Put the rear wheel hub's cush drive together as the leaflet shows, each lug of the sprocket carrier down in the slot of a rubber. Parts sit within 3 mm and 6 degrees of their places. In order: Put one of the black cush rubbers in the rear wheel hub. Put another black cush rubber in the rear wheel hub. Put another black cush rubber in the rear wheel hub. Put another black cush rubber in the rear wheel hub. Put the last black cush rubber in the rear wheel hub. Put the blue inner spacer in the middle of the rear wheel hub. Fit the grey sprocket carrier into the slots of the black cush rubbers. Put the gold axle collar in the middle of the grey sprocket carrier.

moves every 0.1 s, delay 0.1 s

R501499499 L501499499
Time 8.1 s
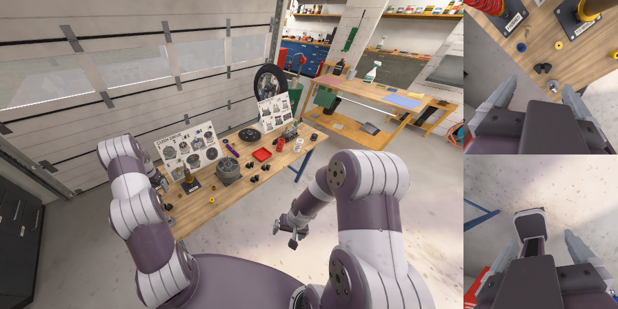C544 R558676308500600500598500478094e556552289 L400675365500600500598500478094e426569322

B501498502
B505494507
R501500499 B511489513
B517484519
B522478526
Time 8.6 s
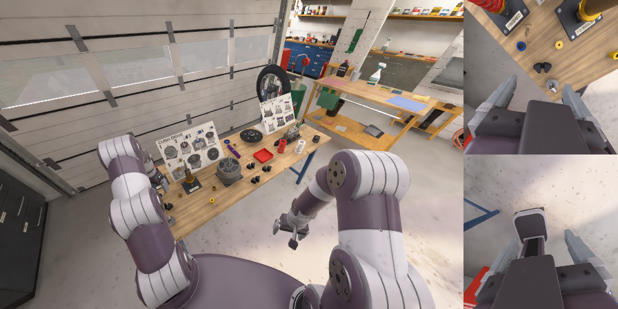C544 R558676308500600500598500478094e556552289 L401675366500600500598500478094e426569323

B526473532
B532468538
B536465543
B540461548
B544458552
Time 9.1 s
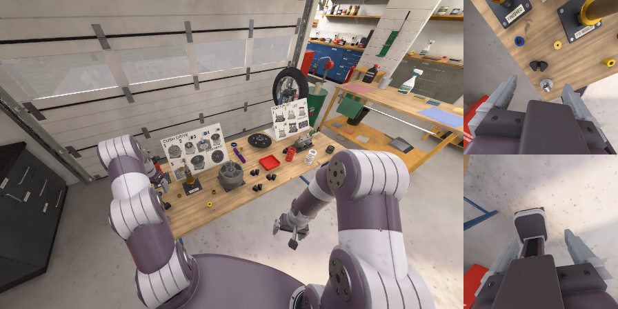C544 R558676308500600500598500478094e554552287 L401675366500600500598500478094e425569323

L501499500 B546455555
B549453558
B551452560
B552451561
B551451560
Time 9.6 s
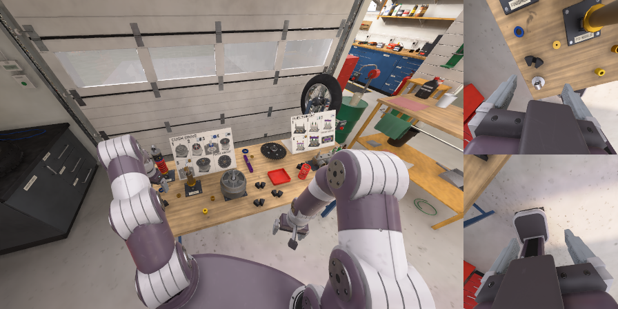C544 R557676308500600500598500478094e553552286 L400675366500600500598500478094e424570323

B551450561
B550451560
B550453558
B547455555
B544457553
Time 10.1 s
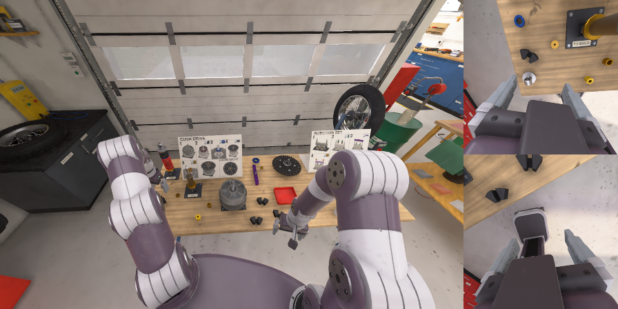C544 R557676308500600500598500478094e553552286 L400675366500600500598500478094e424570322

B541461549
B537465543
B532468538
B527472533
B523477528
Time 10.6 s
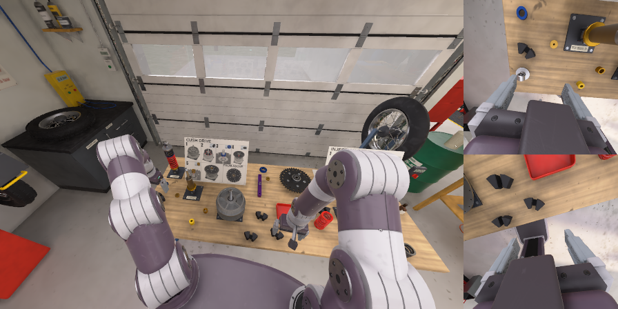C544 R557676307500600500598500478094e554552286 L400675365500600500598500478094e424569322

B517483521
B512488515
B506494508
hold
hold
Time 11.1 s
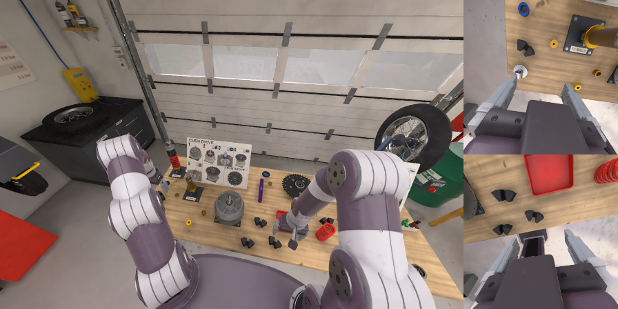C544 R557676307500600500598500478094e555552288 L400675365500600500598500478094e425569321

hold
hold
hold
hold
hold
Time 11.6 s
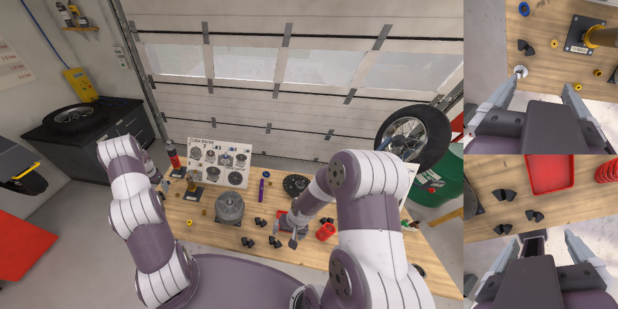C544 R558676308500600500598500478094e556552289 L400675365500600500598500478094e426569322

hold
R512499504500503500460
R525499510500507500460
R538499516499512500466
R547498521499517500500
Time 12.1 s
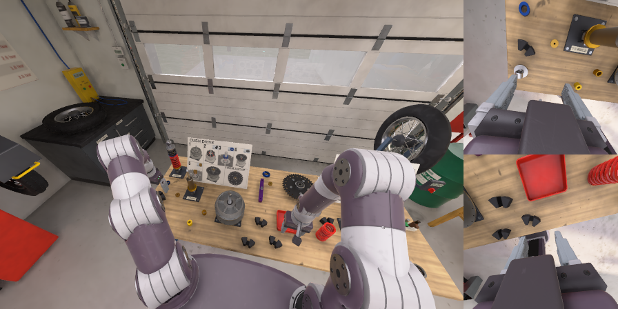C544 R564676311500600499596500471054e559552289 L401675366500600500598500478094e426569322

R551497523499522501500
R550497524499524500500
R551497523498525500500
R551497522498527500500
R552499522499528500500
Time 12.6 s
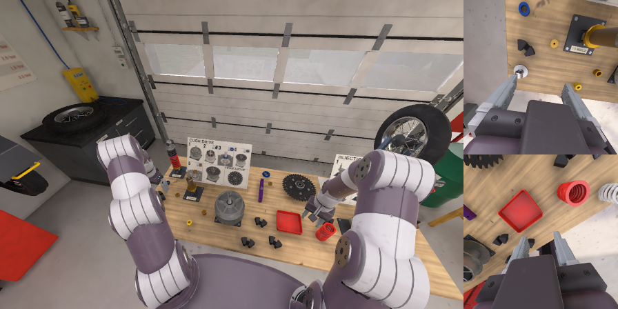C544 R591675323497600497575500434052e575557293 L400675365500600500598500478094e426569322

R553502522499528501500
R554502522499528501500
R553503522500528501500
R550509519500527500500
R546518514500525500500
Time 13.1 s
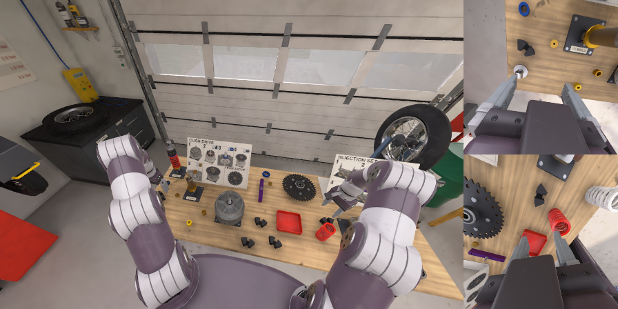C544 R618676335492600497533500405052e590569297 L400675365500600500598500478094e425569322

R535531505500523501500
R523541498501521501500
R511543494501516500500
R504539492501512499500
R500529495501507499500
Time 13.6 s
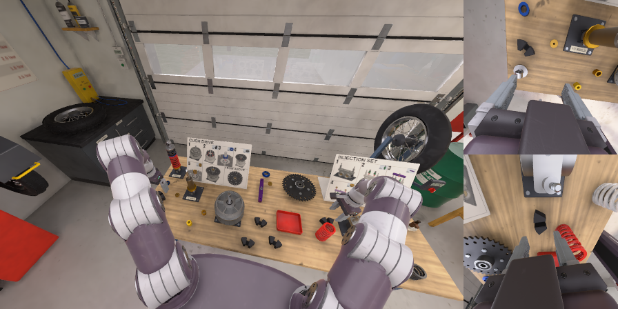C544 R632695336489599500496499400052e602589299 L400675365500600500598500478094e425569322

R499517498
R499507499
hold
hold
hold
hold
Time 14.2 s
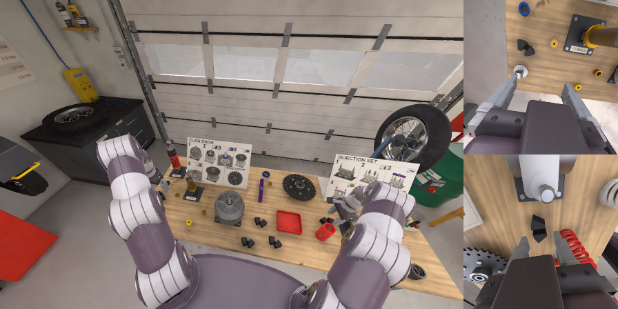C544 R632701335490599501492500400052e604595300 L400675365500600500598500478094e425569322

hold
R500499499
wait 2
R498507500
R497516502
R498520501
R500518499
R500512498
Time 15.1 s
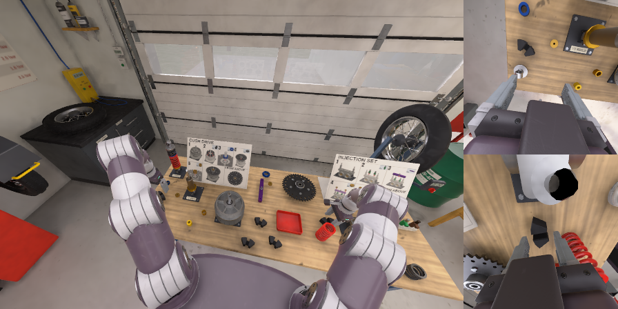C544 R631708336489599501492500400052e604600301 L400675365500600500598500478094e425569322

R500507499
hold
hold
R499499500500500500469
hold
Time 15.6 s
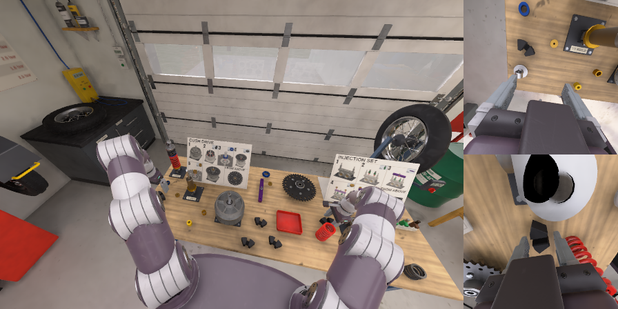C544 R631711336489599501492500400052e605603301 L400675365500600500598500478094e425569322

R500499499
hold
R500498499
R500491499
R500483500
R500479500
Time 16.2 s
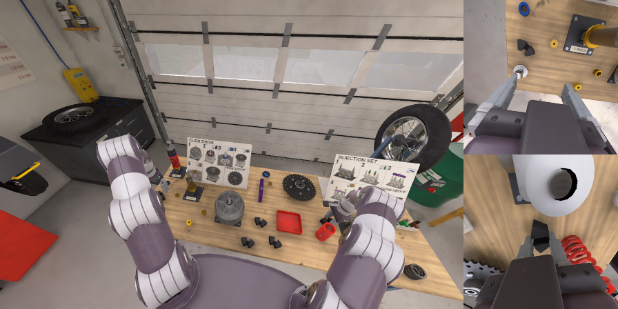C544 R631710336490599501492500400034e604602301 L400675365500600500598500478094e425569322

R499479499
R499486499
R500495499
hold
hold
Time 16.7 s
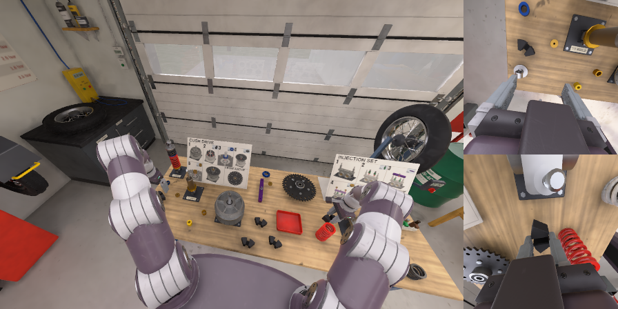C544 R631702336489599501492500400034e604596300 L400675365500600500598500478094e425569322

R493494507
R483489516500501500500
R468483525500503500500
R455479530500504500500
R447476527500505500500
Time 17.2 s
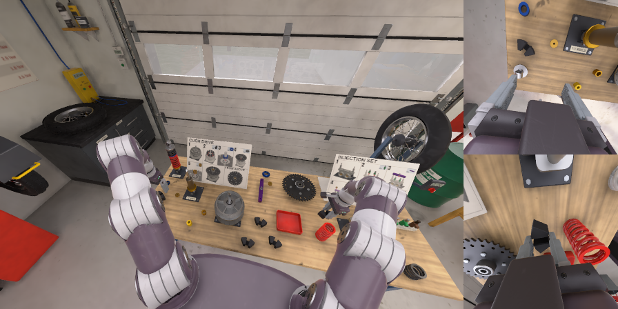C544 R624698343490599501490500400034e598592304 L400675365500600500598500478094e425569322

R444475519500505501500
R440475513501506501500
R439476509500506501500
R438476509500506501500
R437478509500507501500
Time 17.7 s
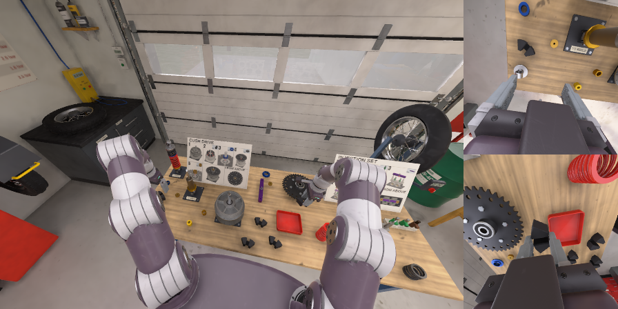C544 R593686354491600502480500402034e579578309 L400675365500600500598500478094e425569322

R436478508500507501500
R436478506500507501500
R436478505500507501500
R436479505500507502500
R435480505500506502500
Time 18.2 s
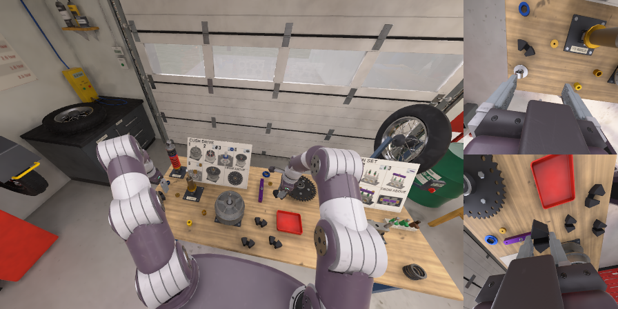C544 R559674358491600503468500405034e558567308 L400675365500600500598500478094e426569322

R434482505500506501500
R435485505500506501500
R436489505500506501500
R437499505500506501500
R441510505501505501500
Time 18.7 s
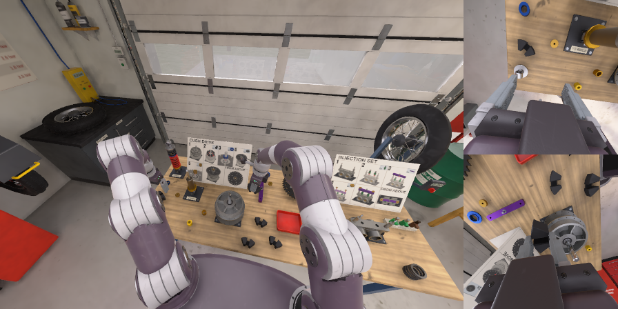C544 R524666362491600504457500410034e539565306 L401675365500600500598500478094e426569322

R455521504501503501500
R472528501501502501500
R487524499
R496516498
R500507499
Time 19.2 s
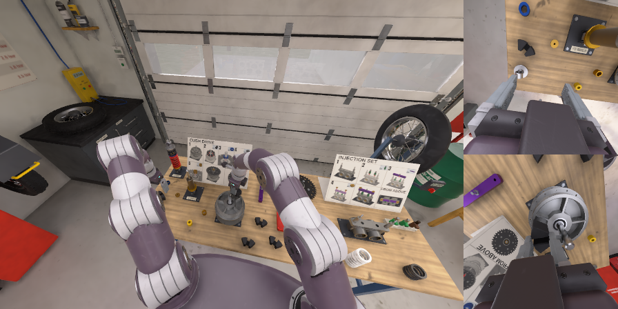C544 R503677364491599505452500412034e528575310 L401675365500600500598500478094e426569322

hold
R501499499
hold
hold
R501499499
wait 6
R500504498
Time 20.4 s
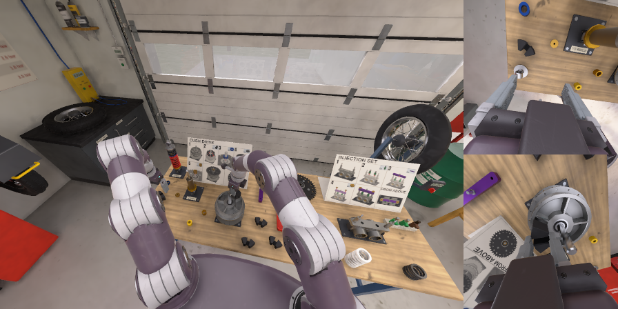C544 R503679364491599505452500412034e527577310 L401675365500600500598500478094e426569322

R499509498500501500500
R499512498
R500512498
R501508498
hold
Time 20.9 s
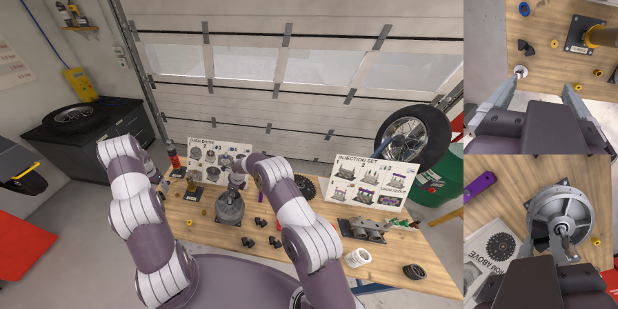C544 R502684363491599505451500413034e526580311 L401675365500600500598500478094e426569322

hold
hold
R501504498
R501509499
R501509499
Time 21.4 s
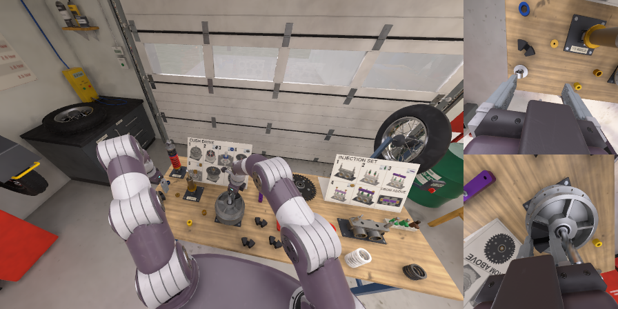C544 R502686363491599505451500413034e526581312 L401675365500600500598500478094e426569322

R501506499
hold
hold
hold
R500499498500500500514
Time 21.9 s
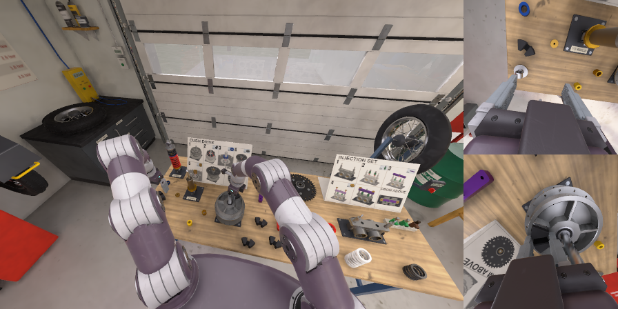C544 R502689364491599505451500413034e526583313 L401675365500600500598500478094e426569322

R500499498500500500506
R501499499
hold
R501493499 L506499496500499500460
R501482499 L516499491500497500460
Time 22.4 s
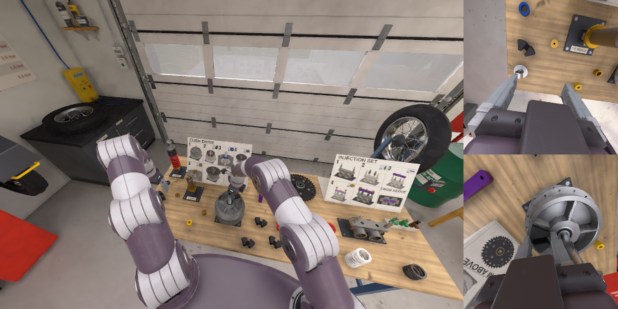C544 R502688363491599505451500413040e526584313 L401675365500600500598500478093e426569322

R508471497 L530499485500493500472
R521464493 L544499478500489500500
R536466486 L553499473500486500500
R549473477499500499500 L556500472500483500500
R555481470 L557503471500481500500
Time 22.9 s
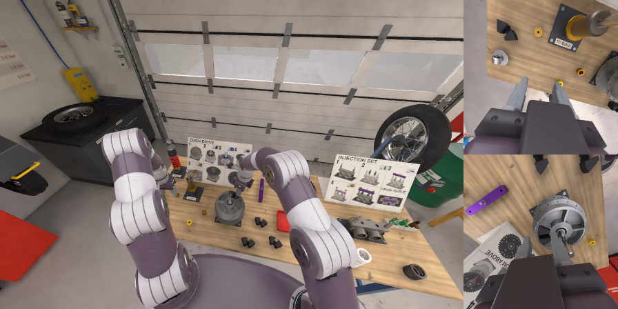C544 R513673360491599506451500413040e532571308 L421676355499600500600501497052e435562319

R554488464498500498500 L557505471500480499500
R551494459 L558504471500478499500
R550498456499500498500 L559503472500477499500
R549500454499500498500 L560501472500477499500
R545500452498500498500e522483483 L560500472500477499500e521497495
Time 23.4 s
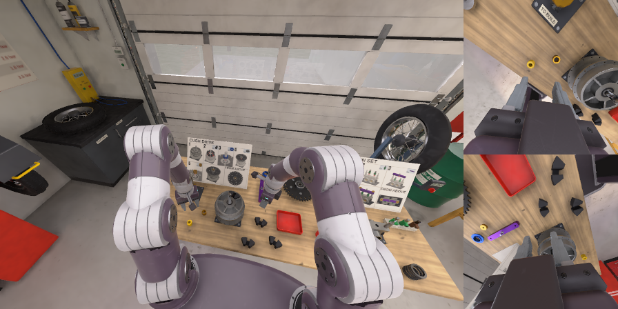C544 R540669340493600505451501413040e546556297 L452678340499600501593501536052e453556315

R544501451498500498500 L559501473500477498500
R545503451498500497500 L557503474500477499500
R545505453 L557506473499477499500
R543504455499500498500 L559507472500478498500
R544504455498500498500 L561510471500479499500
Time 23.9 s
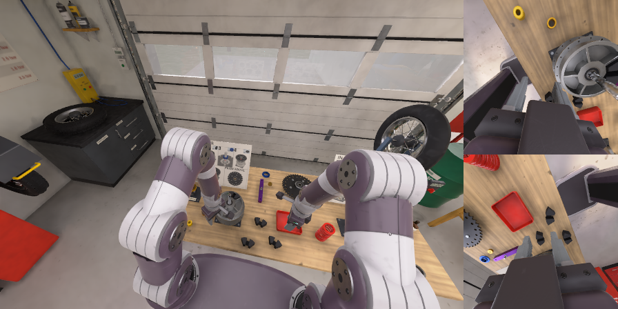C544 R564671315495600503451500413040e559550287 L482681326499600500570501572052e474556311

R546505456498500497500 L560513473500480499500
R548506456 L558518475500481498500
R548506456 L555524475499483498500
R548505454498500497500 L545529478499486499500
R547504453 L529532487500491499500
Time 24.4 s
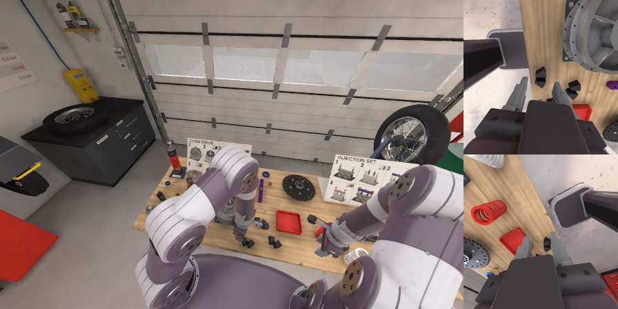C544 R588674292497600502451500413040e574550276 L512691313499600500541501591052e499564304

R545504453 L516528495500495498500
R542505454498500498500 L506520498
R536505460 L501512499
R529504469 L500505500
R519502480
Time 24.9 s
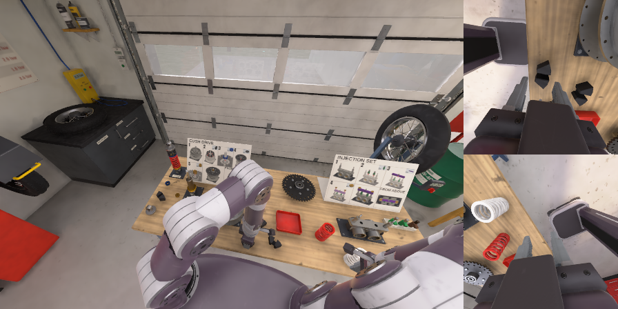C544 R610677269498600501451500413040e590553262 L518703310500600500535501594052e509576304

R508500491
hold
hold
hold
hold
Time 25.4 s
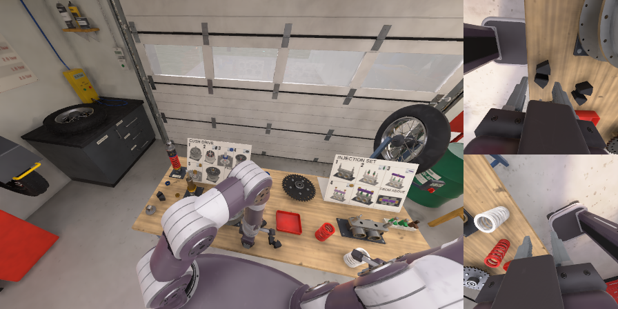C544 R614677266499600500451500413040e593554259 L518703310500600500535500594052e509576304

hold
R498499500 L499499499
hold
hold
hold
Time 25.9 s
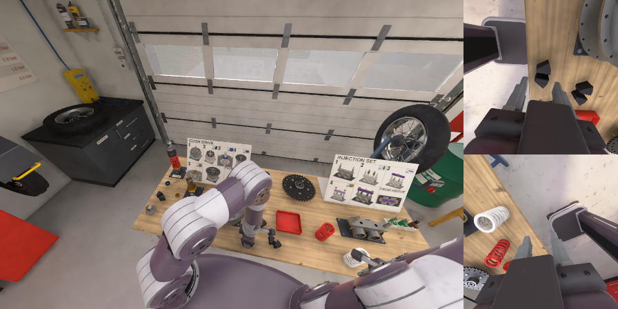C544 R614677266499600500451500413040e592554259 L518703310500600500535500594052e509576304

L499508500
L498518501500499500500
L498520500
L498517499
L499512499
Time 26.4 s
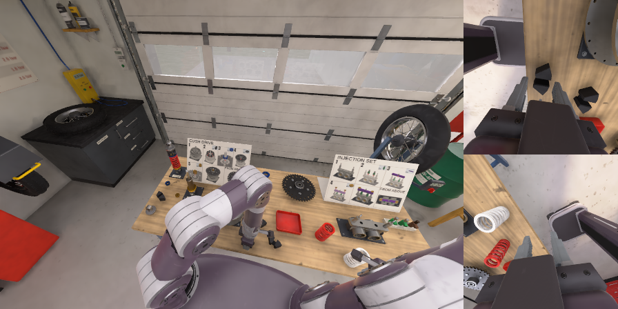C544 R614677266499600500451500413040e592554259 L518710310499600499534501594052e510582305

L500506500
hold
hold
hold
L499499500501500500469
hold
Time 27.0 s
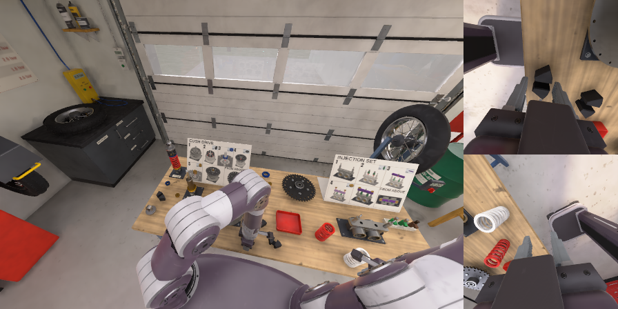C544 R614677266499600500451500413040e592554259 L518712311500600500534501594052e510586305

L499500499
hold
L499499499
L499491500
L499482500e493484495
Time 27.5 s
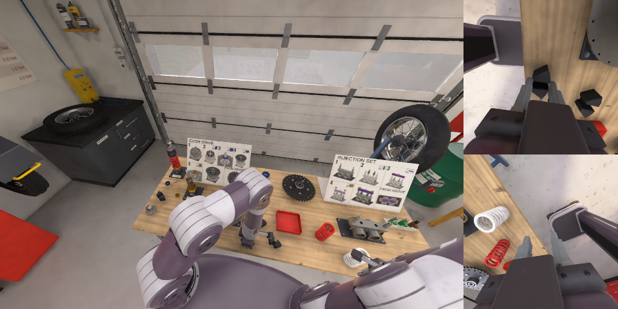C544 R614677266499600500451500413040e592554259 L518712311500600500534500594034e511585306

Re500501500 L499478501e487481491
L498480500e488484492
L499488500
hold
L500499500
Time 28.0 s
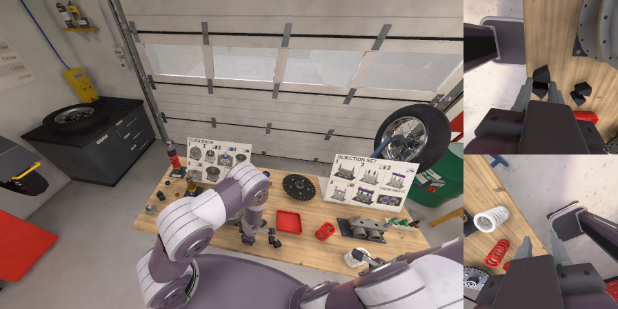C544 R614676266499600500451500413040e592553259 L518702311500600500534500594034e507576303

hold
L499498501500501500500
L497490506500506500500
L495480512500511499500
L494470519500520500500
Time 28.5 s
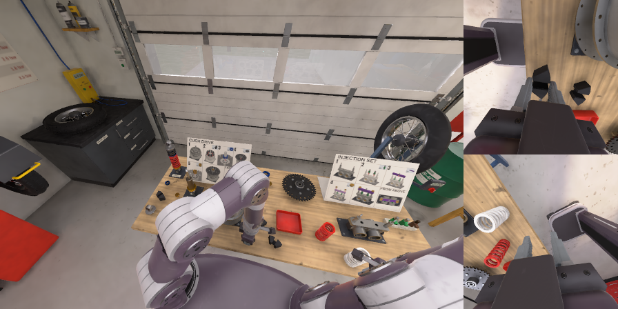C544 R614676266499600500451500413040e592553259 L518700312500600500538500593034e506575303

L494463523500527501500
L493460523500531501500
L492461522500533500500
L492464522500533500500
L491468523500533501500
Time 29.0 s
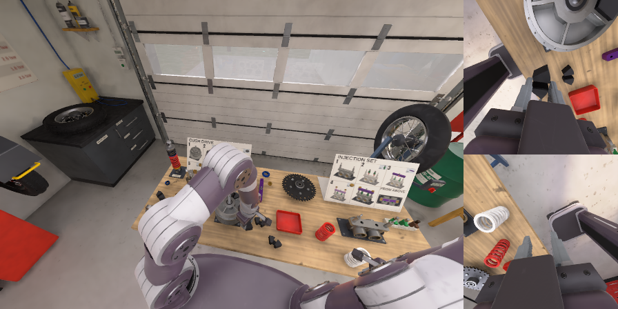C544 R614676266499600500451500413040e592553259 L515681324501600500577499564034e494560303

L492471528500533501500
L492476532500532501500
L489489538500533501500
L487504540500531501500
L489518533501525500500
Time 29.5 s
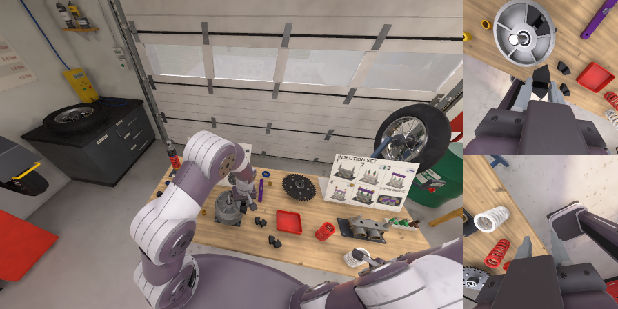C544 R614676266499600500451500413040e592553259 L511669340500600499600500507034e487556307

L492526522501519500500
L495522510501510500500
L497514503
L498507499501501500500
hold
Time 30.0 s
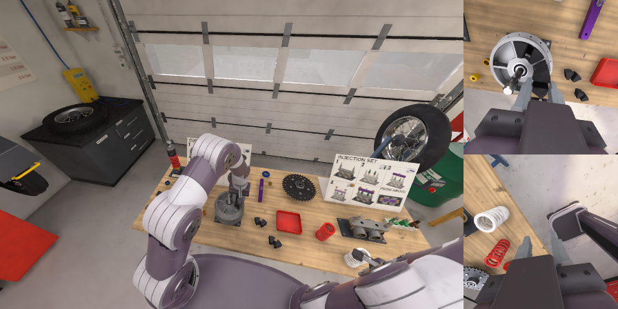C544 R614676266499600500451500413040e592553259 L508679350500600499598500479034e487564316

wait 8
L498499499
hold
hold
hold
L498500501
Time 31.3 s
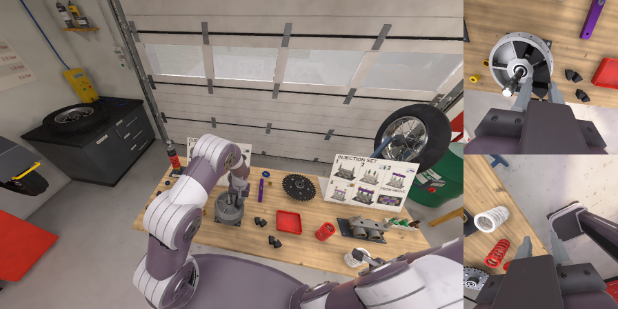C544 R614676266499600500451500413040e592553259 L507679350500600500598500478034e487565316

L496501502
L496502502
L497504501
L499508500501499500500
L499511500
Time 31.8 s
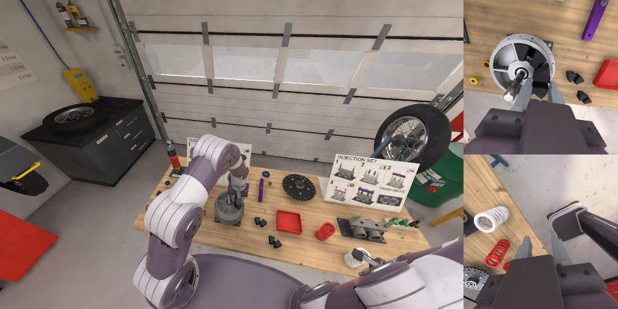C544 R614676266499600500451500413040e592553259 L507681351500600500598500478034e487566317

L499507500
hold
hold
L499505500
L499509499
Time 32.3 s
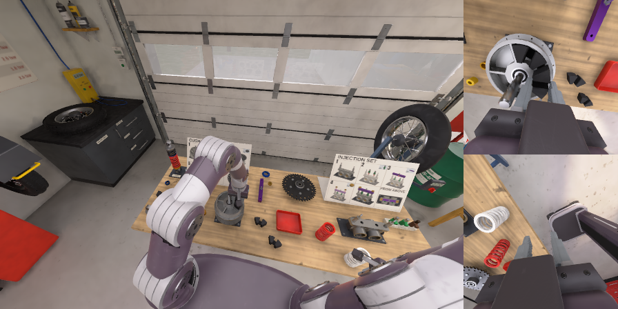C544 R614676266499600500451500413040e592553259 L507684351500600500598500479034e488568319

L498510500500500500500
L498508500
hold
hold
hold
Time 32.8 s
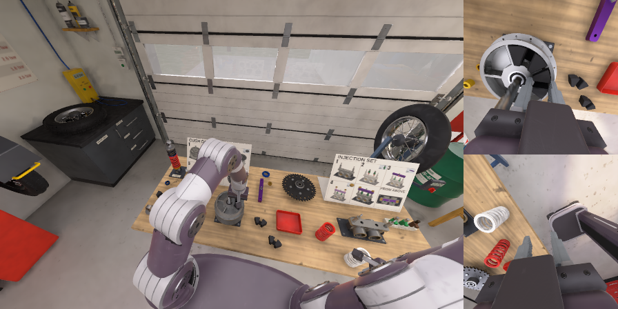C544 R614676266499600500451500413040e592553259 L507688351500600500598500478034e489571320

L498500500500500500515
L498500500500500500506
hold
hold
L499493499
L499482499
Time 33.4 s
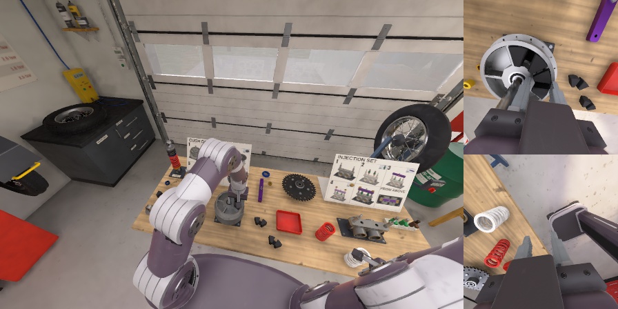C544 R614676266499600500451500413040e592553259 L506689351500600500598500478040e489571320

L504473495500496500500
L513468488500489500500
L524472480500484500500
L532483472500480500500
L537495467500476500512
